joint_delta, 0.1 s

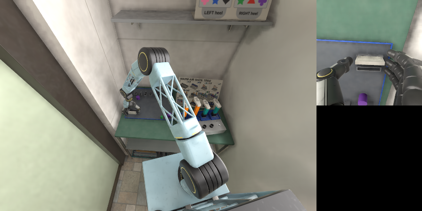R joints -12 57 17 92 -24 34 -33, 723 289 50, 0 2 -100, 27 96 2, 92, tips 0 -59 176, 30 57 178, 0 56 178, -30 57 178. Torso joints 606. Base. Camera 15 186 952, 62 -14 -77, -22 -98 0

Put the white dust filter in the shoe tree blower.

R500500500501500500500487t500508500i500500500m500489500r500500500 B500500500
